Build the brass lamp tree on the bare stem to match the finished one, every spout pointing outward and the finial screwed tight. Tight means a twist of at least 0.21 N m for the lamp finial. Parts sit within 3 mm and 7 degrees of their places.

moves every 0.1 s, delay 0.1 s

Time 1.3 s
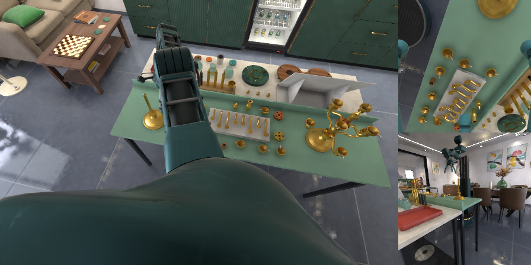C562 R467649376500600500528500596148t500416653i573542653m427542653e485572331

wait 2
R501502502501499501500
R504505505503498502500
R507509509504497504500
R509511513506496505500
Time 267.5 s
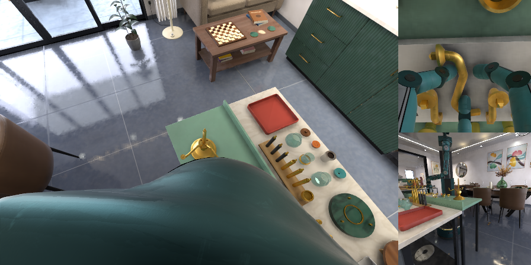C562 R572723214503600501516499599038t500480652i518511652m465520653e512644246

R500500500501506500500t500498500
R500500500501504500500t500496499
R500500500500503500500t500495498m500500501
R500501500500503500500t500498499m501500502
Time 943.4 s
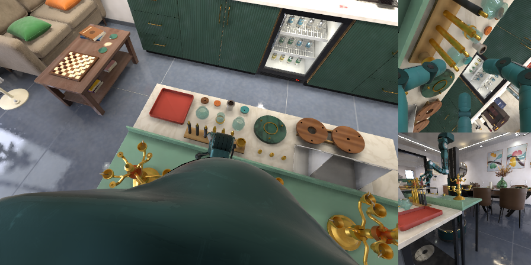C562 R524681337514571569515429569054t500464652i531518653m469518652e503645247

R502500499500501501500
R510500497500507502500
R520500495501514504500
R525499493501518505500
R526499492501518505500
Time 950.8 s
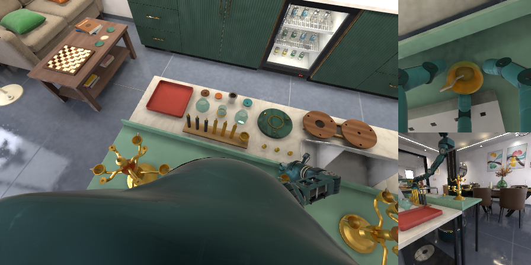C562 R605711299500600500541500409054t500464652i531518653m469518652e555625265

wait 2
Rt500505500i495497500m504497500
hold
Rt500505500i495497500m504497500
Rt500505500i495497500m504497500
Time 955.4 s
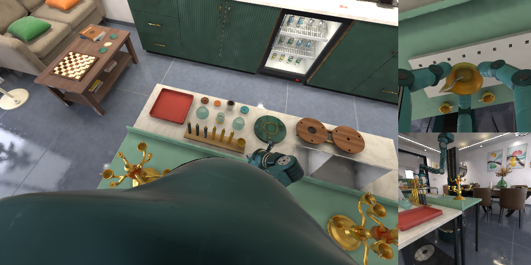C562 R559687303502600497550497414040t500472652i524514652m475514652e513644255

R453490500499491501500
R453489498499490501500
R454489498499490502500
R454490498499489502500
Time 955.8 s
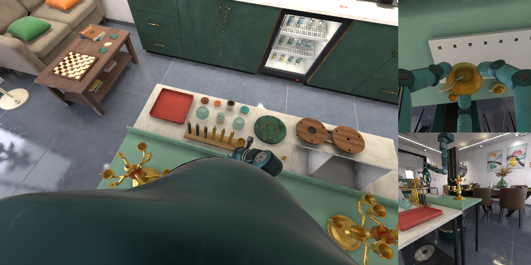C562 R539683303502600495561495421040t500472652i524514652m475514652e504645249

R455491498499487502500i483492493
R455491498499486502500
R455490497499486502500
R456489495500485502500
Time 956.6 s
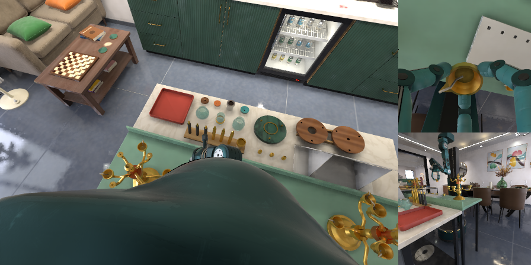C562 R501675298500600494589497454039t500472652i524514652m475514652e499644236

R464491490501484503500i483492493
R466492490501484503500i483492493
R468492489501484503500i483492493
R468492488501484503500i483492493
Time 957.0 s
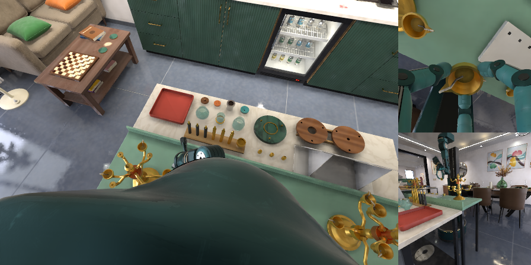C562 R488672294499600495596500474039t500472652i524514652m475514652e502644234

R470492488501484503500i483492493
R471492488501484503500i483492493
R472492488500484503500i483492493
R472492486500484503500i483492493
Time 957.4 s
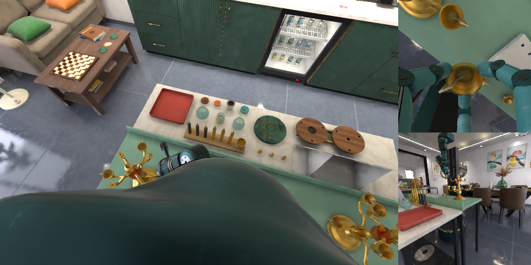C562 R475669289497600496600503496039t500472652i524514652m475514652e505644234

R473493486501484503500i483492493
R474494485501484503500i483492493
R474495484501484503500i483492493
R473495484502484504500i483492493
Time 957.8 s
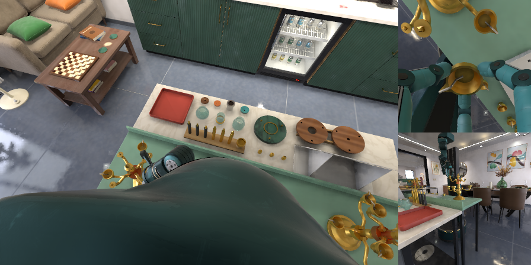C562 R463666282494600496597507522039t500472652i524514652m475514652e508644238

R473496484502484504500i483492493
R473496483502484504500i483492493
R471497481502484503500i483492493
R469499480501484503500i483493493
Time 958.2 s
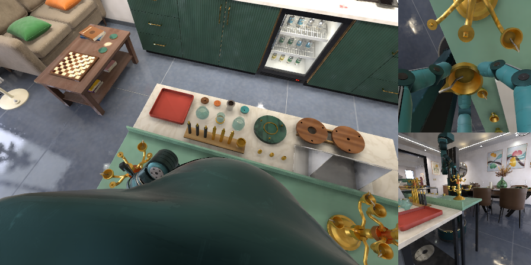C562 R453664276490600498590510542039t500472652i524514652m475514652e509644240

R466507480501486502500i483493493
R466516482500488501500i483493493
R470528485500492498500i483493493
R476536490500496496500i483493493
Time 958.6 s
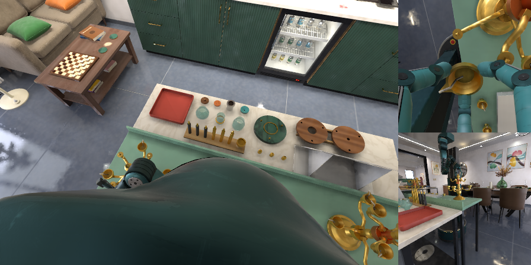C562 R439669268490599497581510558039t500472652i524514652m475514652e507645245

R483539494501499495500i483493493
R488537497501501495500i483493493
R493533499502502496500i483493493
R497527501502502497500i483493493
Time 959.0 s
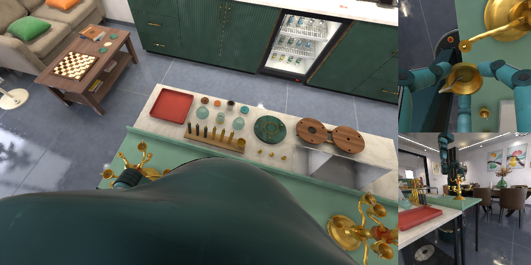C562 R433684265498600498580503560039t500472652i524514652m475514652e505645247

R500520501501502498500i483493493
R501514501i483493493
R501508500i483493493
Ri483493493
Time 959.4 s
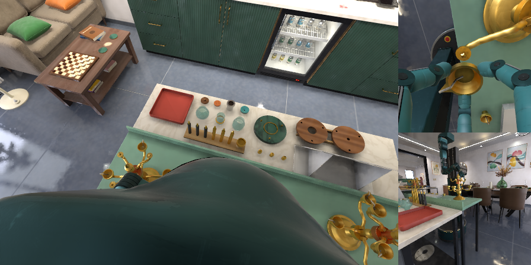C562 R432692266501600500582500558039t500472652i524514652m475514652e505645247

Ri483493493
Ri483493493
Ri483493493
Ri483493493
Ri483493493
Ri483493493
Ri483493493
R498499501i483493493
R496499501501500500500i483493493
R493500501i483493493
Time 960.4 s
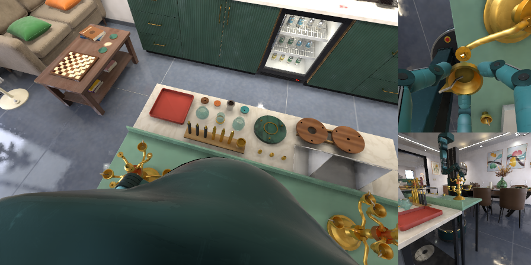C562 R432693266500600500582500558039t500472652i524514652m475514652e505645247

R492502501i483493493
R493502502501500500500i483493493
R495502502i483494493
R496502501i483494493
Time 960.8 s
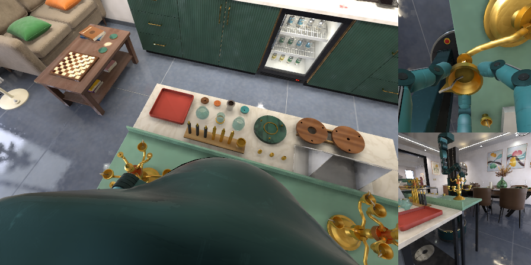C562 R429693266500600501582499558039t500472652i524514652m475514652e503645248

R497502501i483494493
Ri483494493
Ri483494493
Ri483494493
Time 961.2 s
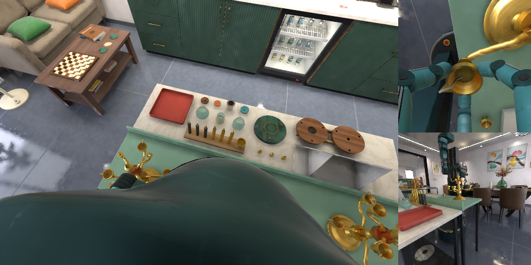C562 R428694267500600502582499558039t500472652i524514652m475514652e502645249

Ri483494493
Ri483494493
Ri483494493
R500500500i483494493
R500501500i483494493
R500503500i483494493m517490492
R501503500i483494493
R501503500i483494493
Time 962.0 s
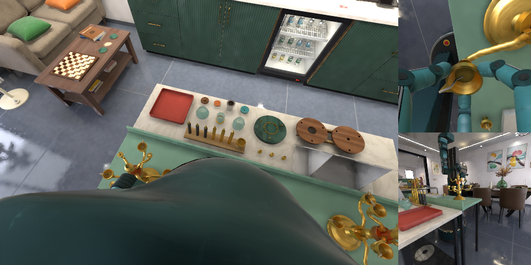C562 R428695267500600502582499558039t500472652i524514652m475514652e502645249

R501502500i483494493
Ri483494493
Ri483494493
Ri483494493
Ri483494493
Ri483494493
Ri483494493
R500501500i483494493
R500502501i483494493
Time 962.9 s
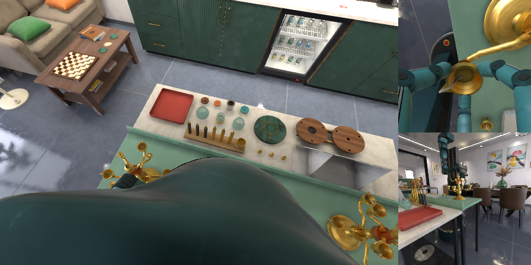C562 R428696267500600502582499558039t500472652i524514652m475514652e502645249

R500503500i483494493
R499502500i483494493
R499502500i483494493
R499502501i483494493
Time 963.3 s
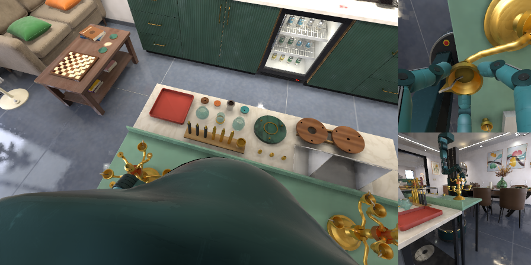C562 R428697267501600502582499558039t500472652i524514652m475514652e502645249

R500503501i483494493
R500503500i483494493
Ri483495494
Ri483495494m516490493
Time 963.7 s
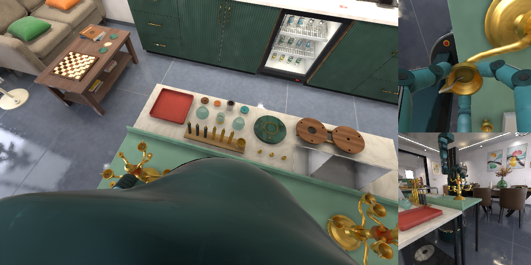C562 R428698267500600502582499558039t500472652i524514652m475514652e502645249

R500502501i483495494
Ri483495494
Ri483495494
Ri483495494
Ri483495494
Ri483495494
R501503500i483495494
R501504500i483495494
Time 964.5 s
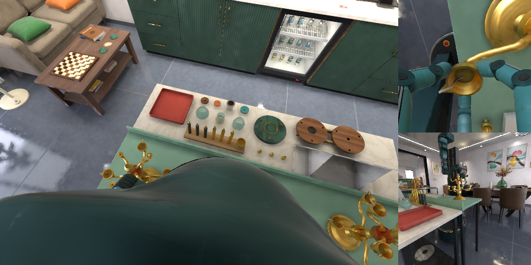C562 R428698267500600502582499558039t500472652i524514652m475514652e502645249

Ri483495494
R501504501i483495494
Ri483495494
Ri483495494
Ri483495494
Ri483495494
Ri483495494
Ri484495494
R501503501i484495494
R501501501i484495494
R501500501i484495494
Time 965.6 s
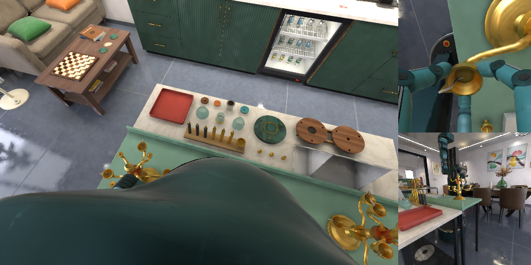C562 R428698267500600502582499558039t500472652i524514652m475514652e502645249

R501499500i484496494
Ri484496494
Ri484496494
Ri483495494m517490492
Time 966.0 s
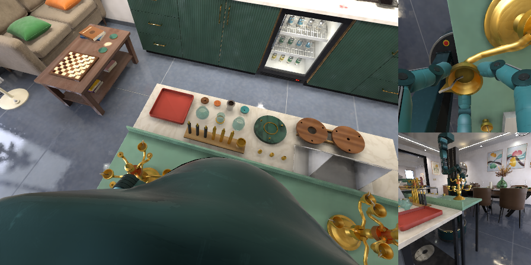C562 R428698267500600502582499558039t500472652i524514652m475514652e502645249

Ri483496494
Ri483496494
Ri483496494
R500500501t500509497i487497496m513492495
R500501501t500503499i496499499m504497499
Rt500499500i501500500m499500500
R500501500t500499500i501501500
Rt500498500i502501500m499501500
R500501500t500498500i502501500m499501500
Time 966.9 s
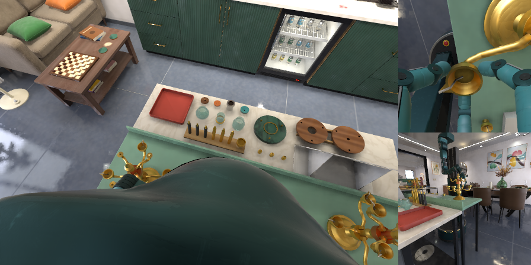C562 R428698267500600502582499558044t500470652i526515652m473516652e502645249

Rt500495500i505503500m496502500
Rt500495500m496502500
R500500500
hold
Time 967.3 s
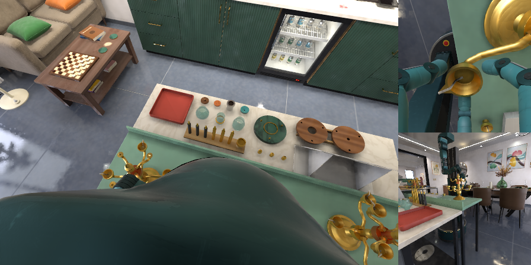C562 R428698267500600502582499558053t500465652i530517653m470518653e502645249

hold
R499494500
R499488500
R499484500
R500483500
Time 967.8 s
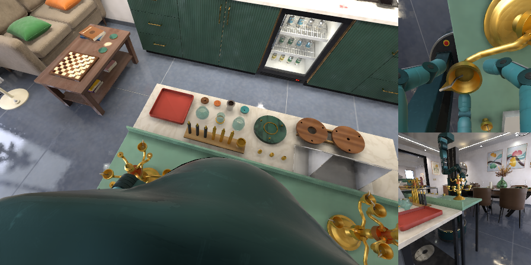C562 R428696267500600502582499558055t500464652i531518653m469518653e502645249

R501480500499499502500
R502477502498499504500
R504472504498498507500
R506468506498498509500
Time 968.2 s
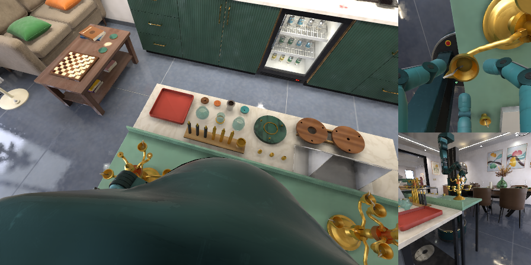C562 R428688267497600500581502559055t500464652i531518653m469518653e502645249

R512464510499500510500
R517462515500502510500
R525464521501506508500
R532471525501509506500
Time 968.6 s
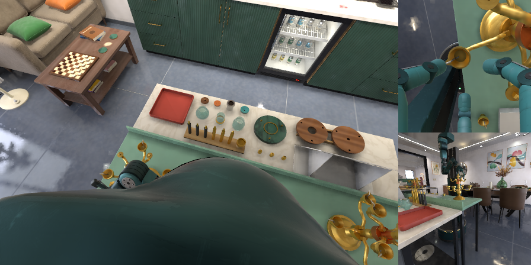C562 R432673271483599499580514559055t500464652i531518653m469518653e505645247

R538482527499514502500
R540492526498517499500
R539500523497518497500
R537504519496517496500
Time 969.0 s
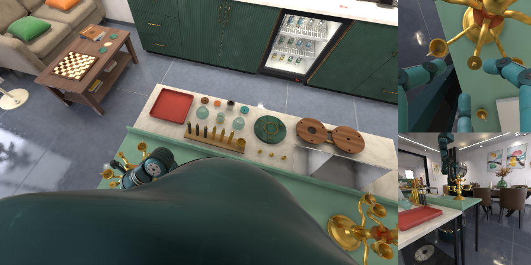C562 R446665282478597502588519544055t500464652i531518653m469518653e507645242

R536507516495518495500
R535508514495518495500
R534510511496518495500
R533510509496518495500
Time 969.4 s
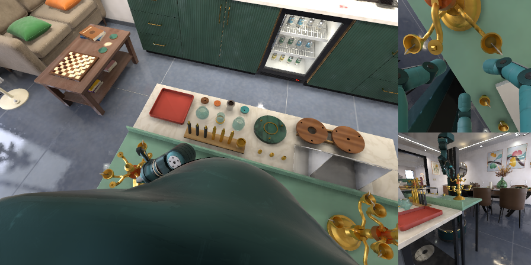C562 R462667289483598500597517519055t500464652i531518653m469518653e507644237

R532511508496518496500
R531510508496518496500
R531510506496517496500
R531509504496517496500
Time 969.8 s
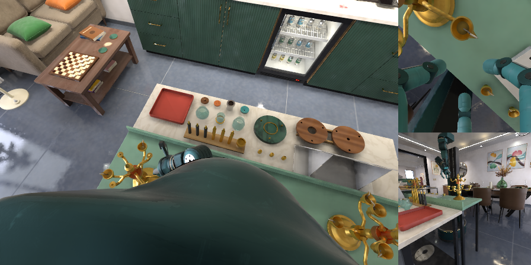C562 R475671292487599498599513493055t500464652i531518653m469518653e504643233

R530509503496518496500
R529508502496518496500
R529509501496518497500
R529510500496517497500
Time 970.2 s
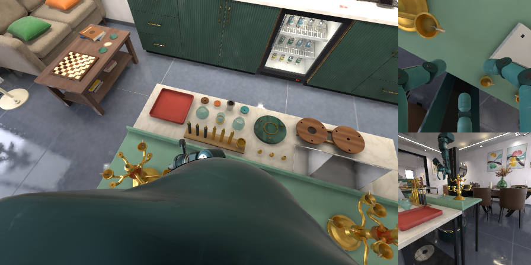C562 R487674294491599495595507468055t500464652i531518653m469518653e500643231

R530510499496517497500
R531509498497517496500
R532508497497518496500
R532508497497518497500
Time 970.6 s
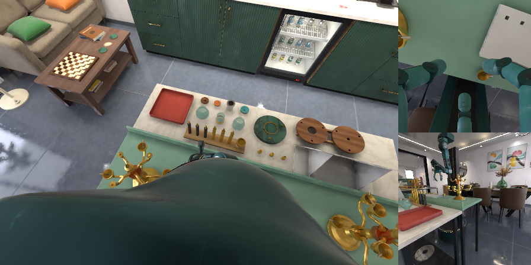C562 R500678293492599491584501445055t500464652i531518653m469518653e496643231

R531508497496518497500
R529508497496516497500
R518505498498510498500
hold
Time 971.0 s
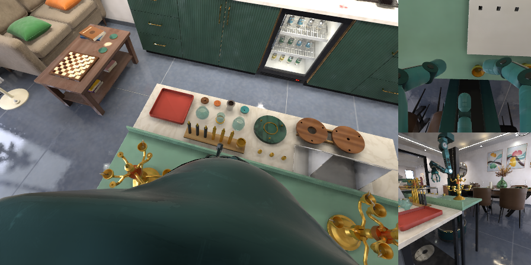C562 R513682292493599488567495426055t500464652i531518653m469518653e493643234

hold
R499499500500500499500
hold
R500500500
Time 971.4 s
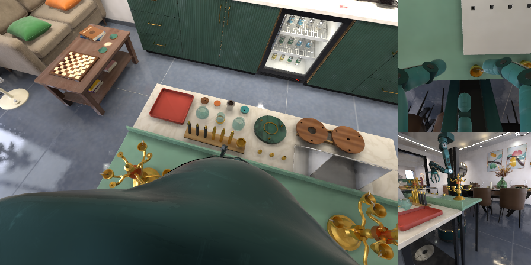C562 R514682291494599488565495424055t500464652i531518653m469518653e493643234

R503501499500501500500
R513504497499507499500
R525506494498514498500
R531508491497518498500
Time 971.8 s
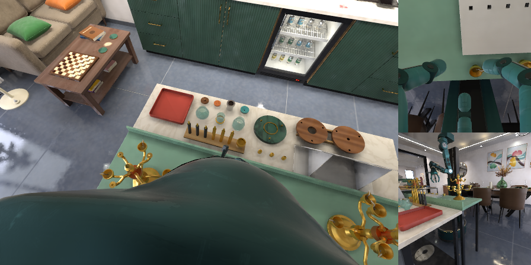C562 R516683291494599487562494422055t500464652i531518653m469518653e492643234

R533508490497518498500
R534508488498518497500
R535508486498518497500
R534509485498518497500
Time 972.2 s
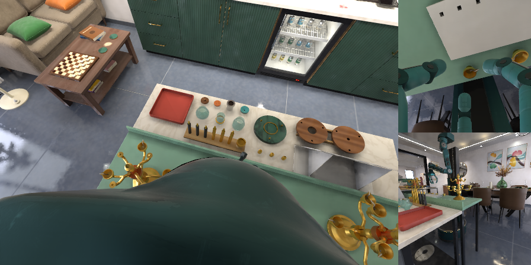C562 R530686287493599486540490409055t500464652i531518653m469518653e491644239

R535510484498517497500
R536511482498517496500
R536511481498518496500
R537510479498518496500
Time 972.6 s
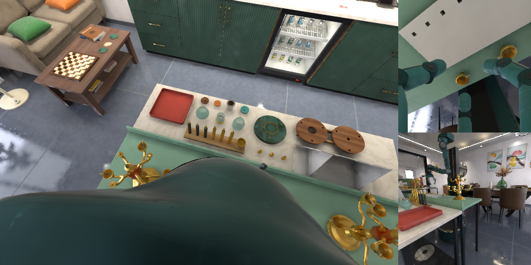C562 R544690280493599485515486402055t500464652i531518653m469518653e493644244

R538510478499518496500
R539511475499518496500
R539512474500518496500
R540512472500517496500
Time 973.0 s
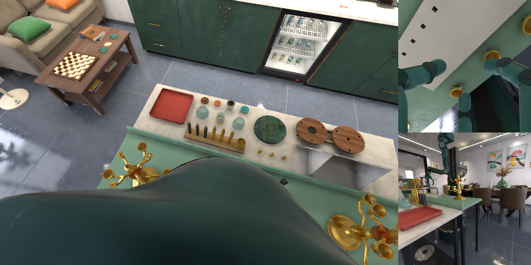C562 R560694271493599486488485402055t500464652i531518653m469518653e498645247

R541511470500517495500
R540511469500516495500
R540512468500516495500
R539513468501515495500
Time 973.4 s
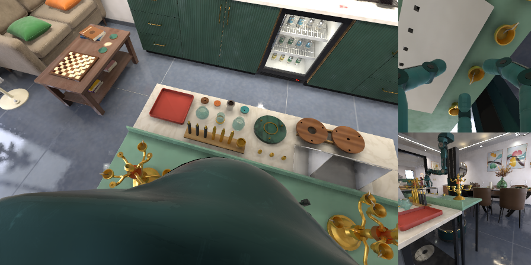C562 R576699259495599488464487408055t500464652i531518653m469518653e507645248

R537513467501515495500
R536513466501515496500
R535514465502515496500
R534517465503515496500
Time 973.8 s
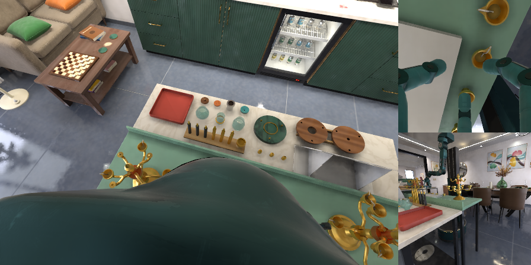C562 R592705245498600490444491418055t500464652i531518653m469518653e518644246

R531521466503515496500
R525522473504514498500
R518522480504513499500
R512519488504510500500
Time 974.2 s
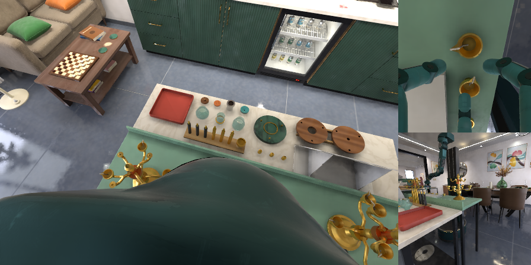C562 R605713232500600496428497431055t500464652i531518653m469518653e530640240

R507516494503507500500
R503514498502504500500
R500512500
R499507500
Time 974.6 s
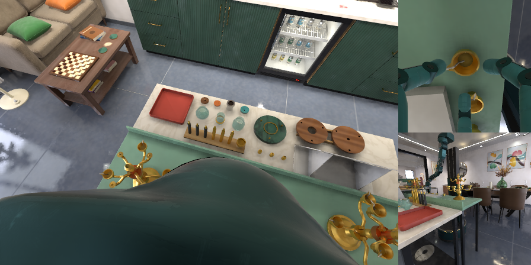C562 R608720228500600500420500440055t500464652i531518653m469518653e537637237

hold
hold
hold
R500500501
hold
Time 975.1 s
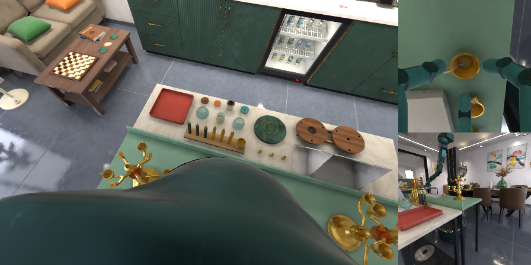C562 R608722228500600500420500440055t500464652i531518653m469518653e538637237

hold
hold
R500502499
R500505499
R501508498
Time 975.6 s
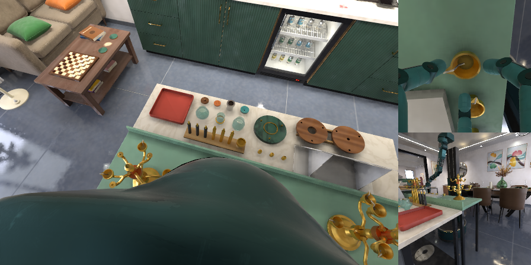C562 R608722228500600500420500440055t500464652i531518653m469518653e538637237

R501509498
R501510498
R501512499
R501511500
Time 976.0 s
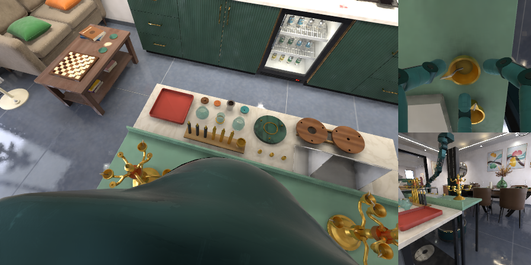C562 R609726227500600500420500440055t500464652i531518653m469518653e541635235

R501509500
R500507500
R499506500
hold
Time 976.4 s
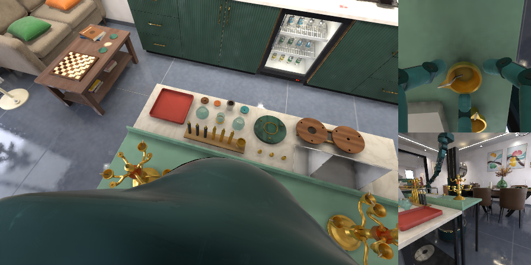C562 R609730227500600500420500440055t500464652i531518653m469518653e546632234

hold
hold
hold
Rt500505500i496497500m505497500
hold
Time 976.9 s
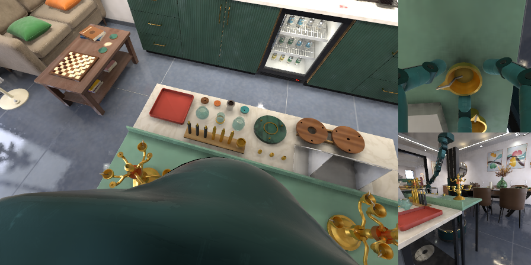C562 R609731227500600500420500440054t500465652i531518653m469518653e546631233

Rt500505500i496497500
Rt500505500i495497500m505497500
Rt500499500m501500500
Ri495497500
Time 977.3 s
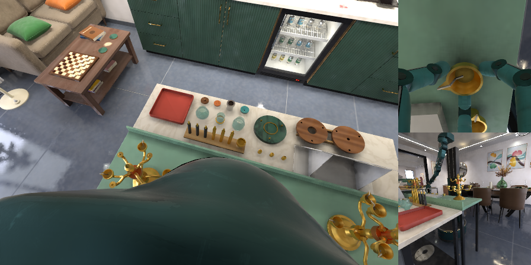C562 R609731227500600500420500440043t500470653i525515653m473515653e546631233

Rt500504499i496498498m506497498
Rt500511497i490494495m512493495
Rt500515495i484491492m518489492
Ri484491492m518489492
Ri484491493
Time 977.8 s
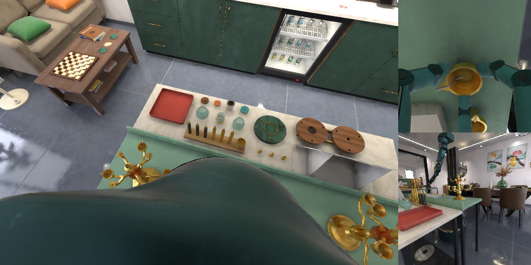C562 R609731227500600500420500440040t500471652i523513652m474515652e546631233

R500498500
R500497500
R500495500
R500492500
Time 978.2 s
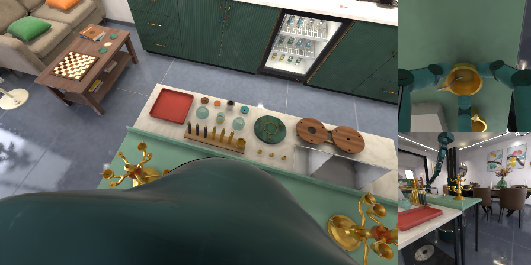C562 R609731227500600500420500440040t500471652i523513652m474515652e546632234

R499491500
R499490500
R500490500
R499491500
